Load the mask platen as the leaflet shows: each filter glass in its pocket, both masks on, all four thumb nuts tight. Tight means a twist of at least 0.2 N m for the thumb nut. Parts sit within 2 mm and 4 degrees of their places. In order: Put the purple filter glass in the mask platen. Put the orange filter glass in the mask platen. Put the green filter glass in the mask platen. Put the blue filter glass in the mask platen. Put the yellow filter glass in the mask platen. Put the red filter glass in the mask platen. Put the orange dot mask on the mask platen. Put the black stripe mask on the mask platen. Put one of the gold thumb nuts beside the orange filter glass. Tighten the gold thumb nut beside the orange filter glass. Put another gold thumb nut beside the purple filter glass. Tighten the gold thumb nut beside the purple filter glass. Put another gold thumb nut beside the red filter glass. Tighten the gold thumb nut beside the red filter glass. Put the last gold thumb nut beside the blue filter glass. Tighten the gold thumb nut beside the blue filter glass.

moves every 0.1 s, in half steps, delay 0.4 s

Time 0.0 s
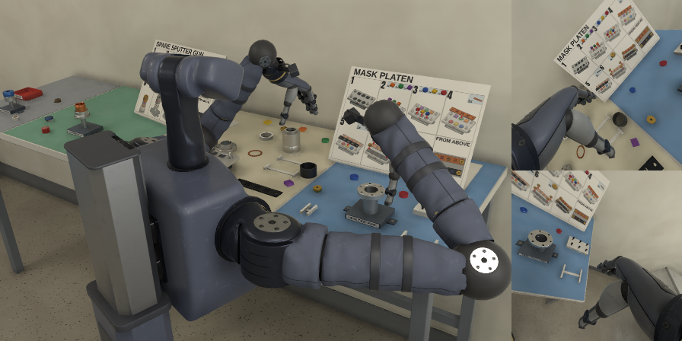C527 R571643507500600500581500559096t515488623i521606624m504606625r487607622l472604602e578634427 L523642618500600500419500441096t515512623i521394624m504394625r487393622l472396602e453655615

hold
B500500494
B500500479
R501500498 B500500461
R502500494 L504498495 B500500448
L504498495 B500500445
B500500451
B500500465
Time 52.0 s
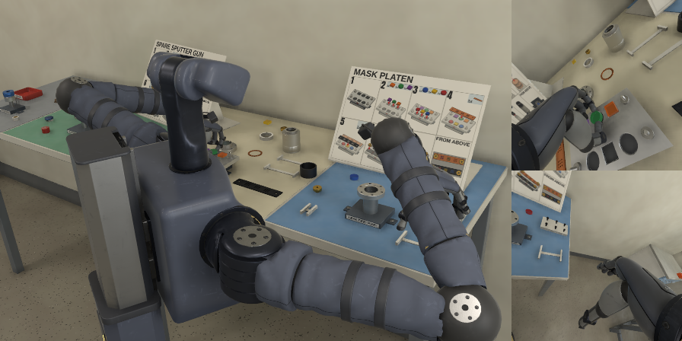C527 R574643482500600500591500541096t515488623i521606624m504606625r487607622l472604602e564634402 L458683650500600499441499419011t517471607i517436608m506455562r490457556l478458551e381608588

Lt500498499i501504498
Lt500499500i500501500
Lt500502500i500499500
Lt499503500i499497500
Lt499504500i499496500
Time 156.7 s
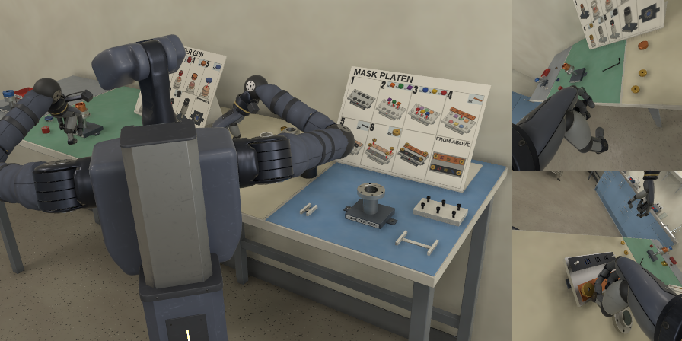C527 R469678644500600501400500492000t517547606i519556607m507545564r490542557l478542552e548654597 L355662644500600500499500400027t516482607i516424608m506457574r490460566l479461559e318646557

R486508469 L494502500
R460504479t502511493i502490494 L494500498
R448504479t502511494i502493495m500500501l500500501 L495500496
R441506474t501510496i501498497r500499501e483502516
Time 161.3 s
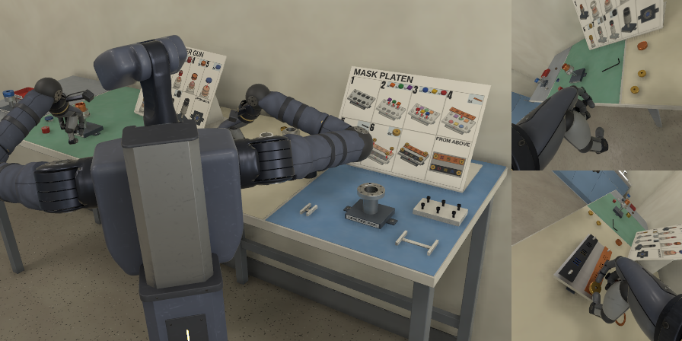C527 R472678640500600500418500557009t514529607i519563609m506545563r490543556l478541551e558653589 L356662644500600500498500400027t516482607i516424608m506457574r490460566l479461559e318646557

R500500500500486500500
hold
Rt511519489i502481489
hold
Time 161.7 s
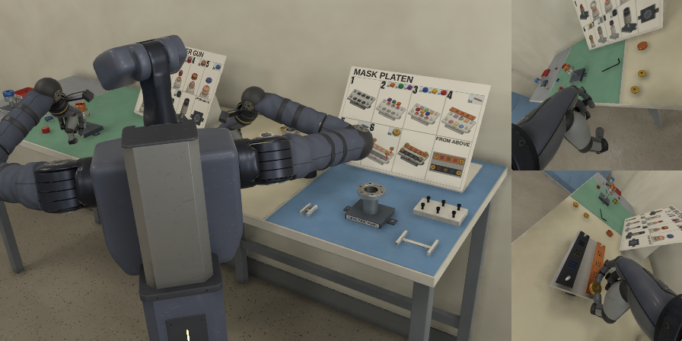C527 R472678640500600501433500575009t512530607i520563609m506545563r490543556l478541551e558652589 L356662644500600500498500400027t516482607i516424608m506457574r490460566l479461559e318646557

hold
Rt506510495i502489495
Rt500501500i501500500
Rt500498500i501501500
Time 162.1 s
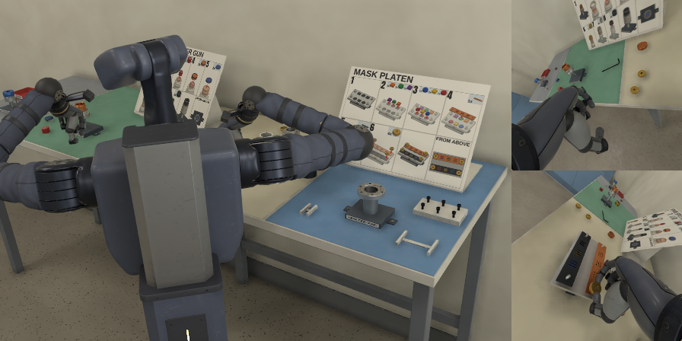C527 R472678640500600500428500570009t513530607i519563609m506545563r490543556l478541551e558652589 L357662645500600500498500400027t516482607i516424608m506457574r490460566l479461559e318646557

Rt499497500i500503500
Rt499495500i500504499
Rt500493500i499508499m500499503r500499502l500499502
R500500500t502496499i499506499m500500506r500497503l500499504
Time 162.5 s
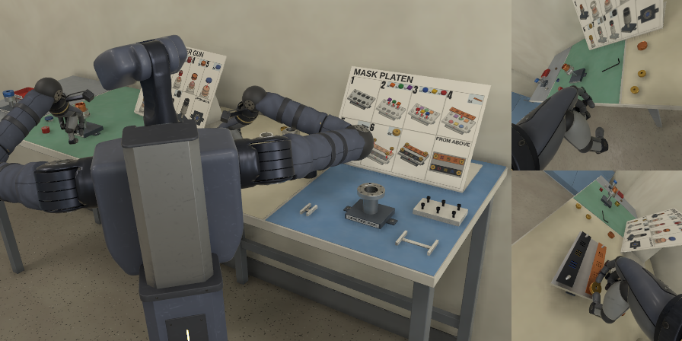C527 R472678640500600500429500570010t514529607i519564609m506545563r490543556l478541551e558652589 L357662644500600500498500400027t516482607i516424608m506457574r490460566l479461559e318646557

Ri499503499m500500506r500499505l500499503
Rt503500500i499500500m500500506r500499503l501499505
Ri499500500m500499505r500500502
R501494502m500499504r500500502l501499504
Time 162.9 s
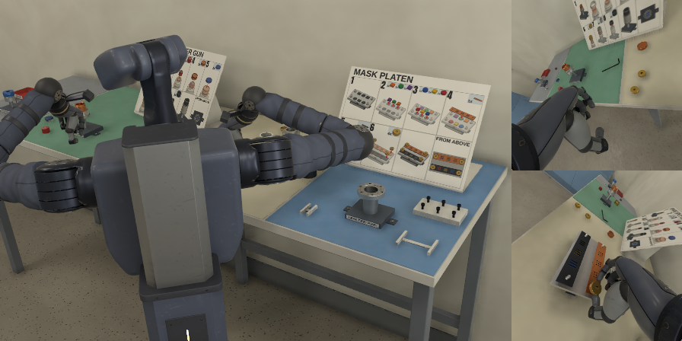C527 R472678640500600500429500570019t513523607i518570608m506544565r490542557l478541552e558652589 L357662645500600500498500400027t516482607i516424608m506457574r490460566l479461559e318646557

R505482505r500500502l500500502
R513476520500504500500r500500502
R530482543500512500500r500500502l500500501
R543492563498520499500t500498500i500502500r500500502
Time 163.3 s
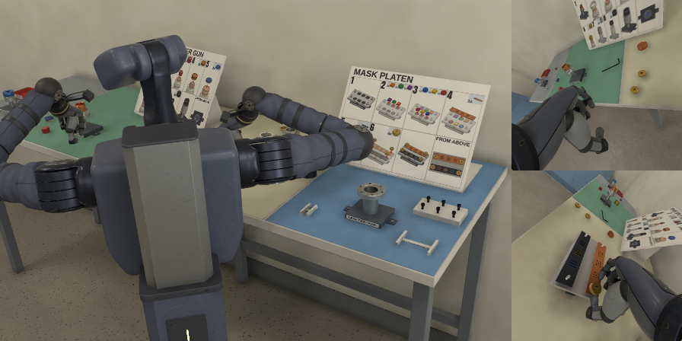C527 R472678640500600500429500570020t516522607i517572608m506544573r490541561l479539558e558652589 L357662645500600500498500400027t516482607i516424608m506457574r490460566l479461559e318646557

R552500574500524500500r500500502
R553504579500528500500
R555506581500532500500r500499501
R553506581502532499500
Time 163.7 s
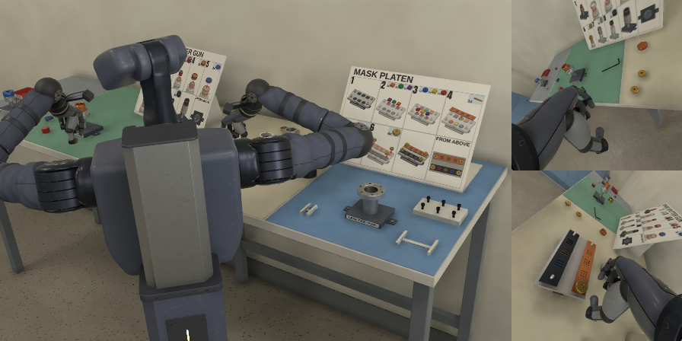C527 R476674647500600500434500575020t517522607i517572608m506543574r490541564l478539560e558650589 L357662644500600500498500400027t516482607i516424608m506457574r490460566l479461559e318646557

R553508579502532499500
R553508579502534501500
R553508579502534501500
R553506579501534498500e475490522
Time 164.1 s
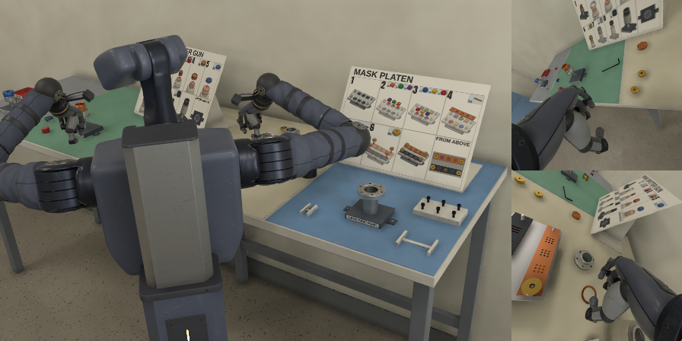C527 R488675665500600499452501588023t517520607i517574608m506543574r490540566l478539560e557650591 L357662645500600500498500400027t516482607i516424608m506457574r490460566l479461559e318646557

R553506579501534498500
R553506581502532499500
R551508580502528499500
R547506573502524499500
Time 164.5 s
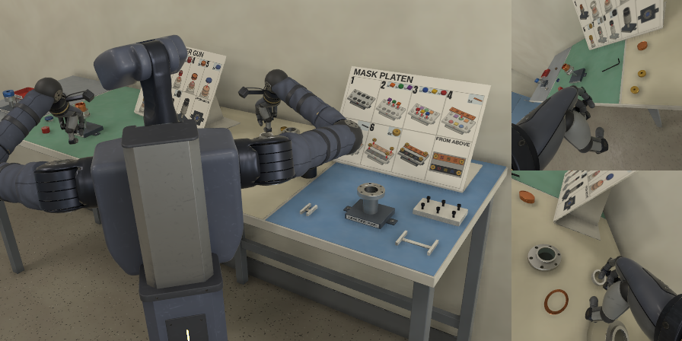C527 R500677683500600499475500597023t517520607i517574608m506543574r490540566l478539560e552650595 L357662645500600500498500400027t516482607i516424608m506457574r490460566l479461559e318646557

R539506561502520499500
R529504545502514499500
R519500530502508499500
R510500515
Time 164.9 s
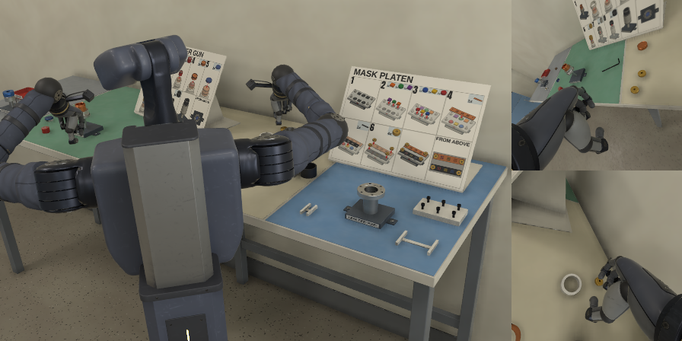C527 R511678698500600499496501600023t517520607i517574608m506543574r490540566l478539560e544648602 L357662645500600500498500400027t516482607i516424608m506457574r490460566l479461559e318646557

R504500509
R503500505500502500500
hold
hold
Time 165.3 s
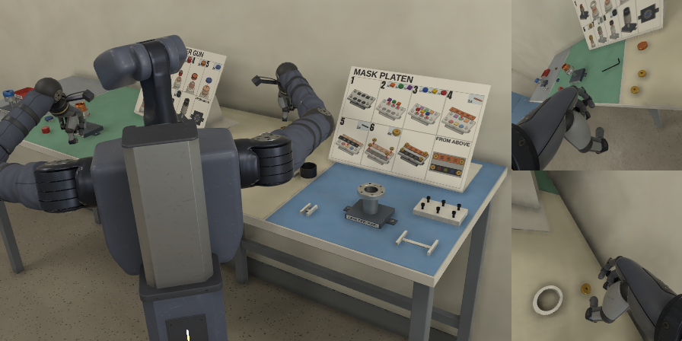C527 R518680709500600500507500600023t517520607i517574608m506543574r490540566l478539560e535645607 L357662645500600500498500400027t516482607i516424608m506457574r490460566l479461559e318646557

hold
R500500500
hold
hold
R498518501
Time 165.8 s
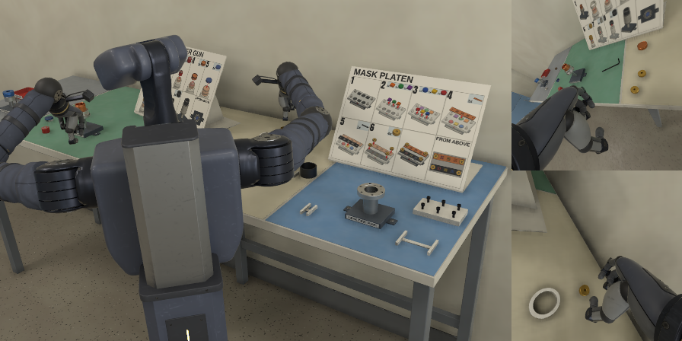C527 R518680710500600500508500600023t517520607i517574608m506543574r490540566l478539560e534644608 L357662645500600500498500400027t516482607i516424608m506457574r490460566l479461559e318646557

R495538503
R497550503500498500500
R499550502
R500538500
R500524500
R500510500
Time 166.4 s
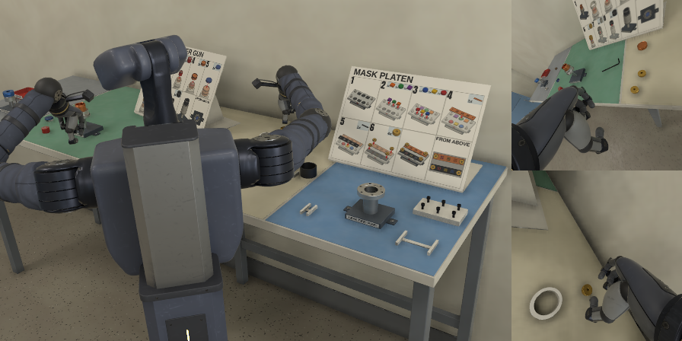C527 R518684710500600500508500600023t517520607i517574608m506543574r490540566l478539560e533646608 L357662644500600500498500400027t516482607i516424608m506457574r490460566l479461559e318646557

hold
hold
Rt500505500i500496500
Ri500495500
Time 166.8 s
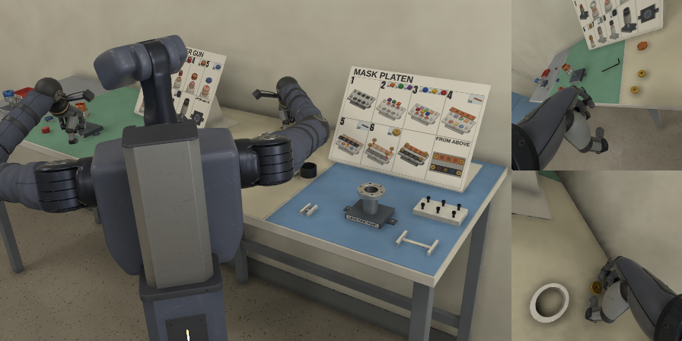C527 R517692710500600500507500600023t517520607i517574608m506543574r490540566l478539560e532650608 L357662645500600500498500400027t516482607i516424608m506457574r490460566l479461559e318646557

Ri500495500
Rt501502500i501495500
Ri501495500
Rt501502500i501495500
Rt500503500i500495500
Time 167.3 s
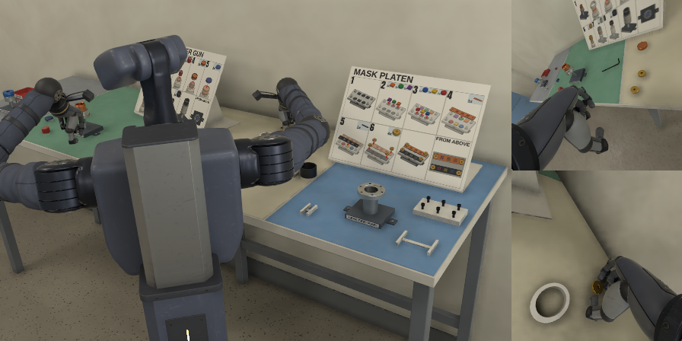C527 R517693710500600500507500600020t517522607i517572608m506543574r490540566l478539560e532650608 L357662645500600500498500400027t516482607i516424608m506457574r490460566l479461559e318646557

Rt500504500i500499500
Rt499501499i500498499
Rt500503498i501496498m500500498r500501498l501500498
Rt500505497i501493496m500500497r500500497
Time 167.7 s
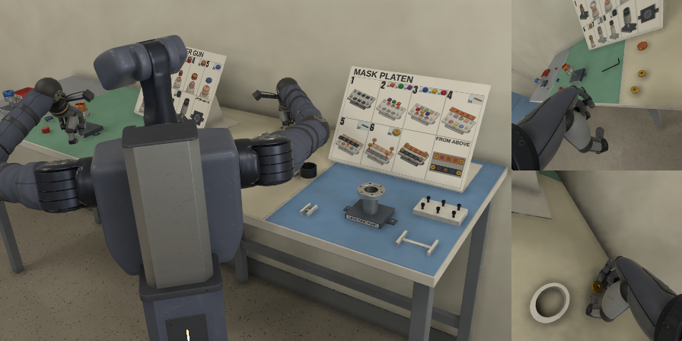C527 R517693710500600500507500600013t518526607i518565608m506543574r490540566l478539560e532650608 L357662645500600500498500400027t516482607i516424608m506457574r490460566l479461559e318646557

Ri501494497m500500497r500500497l501500497
Rt500506498i501492497m500500497r500500497
R500500500t500503499i501494498m500500497r500500497l501500497
Rt501501500i501496499m500500497r500500497
